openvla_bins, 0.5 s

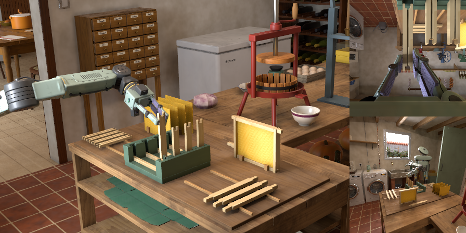R -52 7 1683, 58 60 -55, 78 -23 58, 23. Base. Camera 1583, -5 -95 -31

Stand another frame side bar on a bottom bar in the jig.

128 130 131 128 128 128 0 128 128 128
